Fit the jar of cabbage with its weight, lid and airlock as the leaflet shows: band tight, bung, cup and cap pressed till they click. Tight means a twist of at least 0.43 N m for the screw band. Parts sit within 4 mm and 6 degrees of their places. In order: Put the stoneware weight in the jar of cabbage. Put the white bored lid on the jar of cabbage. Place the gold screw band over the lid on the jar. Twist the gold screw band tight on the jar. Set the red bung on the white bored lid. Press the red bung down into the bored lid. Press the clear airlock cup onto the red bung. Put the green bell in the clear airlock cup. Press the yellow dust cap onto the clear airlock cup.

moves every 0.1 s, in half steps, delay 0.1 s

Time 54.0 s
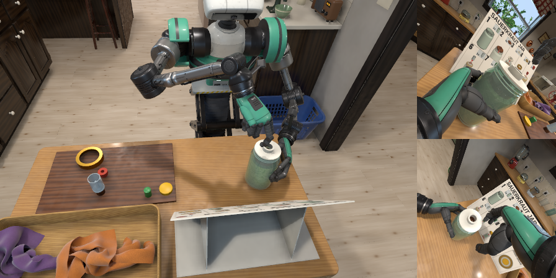C546 R535635382500600499566499425067t515506625i524588626m506588626r490541563l478540557e449624431 L553670381412521458457500590096t515511623i521397625m504401625r488402622l472406607e610686501

R391504510503520501500t500488498m500512499e420516532
R391506510503522501500i500507499m500507500l501500501
R391506510501524502500r500499501l501500501
R391508510501526502500
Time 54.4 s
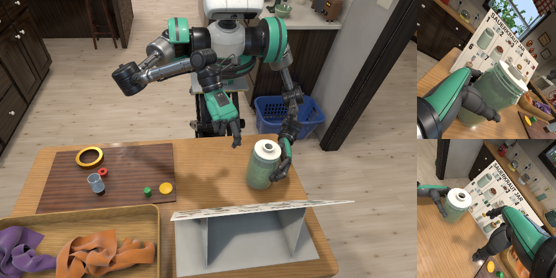C546 R513635384500600500554500416096t515489623i524605625m506605625r490541565l478539558e432627438 L553670381412521458457501590096t515510624i520397625m504401625r488402622l472406607e610685501

R391508510500526500500
R391510510502526499500
R391512510503526501500
R391512510501526502500
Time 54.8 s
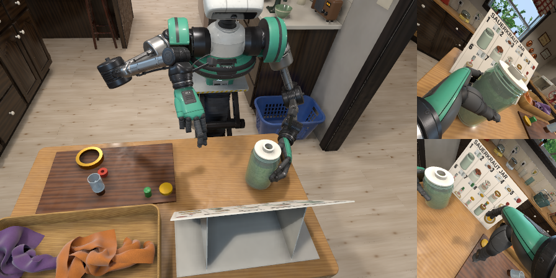C546 R490637386501600499538499407096t515488623i524604625m506606625r490540566l479539559e416628449 L553670381412521458457501590096t515510624i520397625m504401625r488402622l472406607e610685501

R393514509501528502500
R393514509501528502500
R393516509500528500500 Lt500484503m500509500r500503501
R393518509500526500500
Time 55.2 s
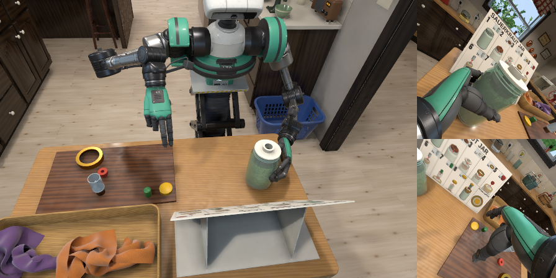C546 R467640388500600500518500402096t515488623i524604625m506606625r490540566l479539559e404627463 L553670381412521458457501590096t515510624i520397625m504401625r488402622l472406607e610685501

R393520509502526499500
R395520510503526501500
R395522510501526502500
R395524510500526500500
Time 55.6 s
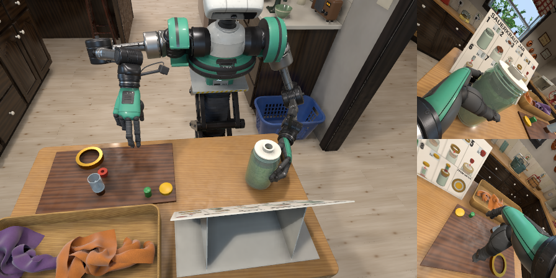C546 R445644391500600500499500400096t515488623i524604625m506606625r490540566l479539559e396623479 L553670381412521458457501590095t515510624i520397625m504401625r487402622l472406607e610685501

R394526511500524500500
R393526509500524500500
R395528508501522502500e494488548
R397532509501520502500
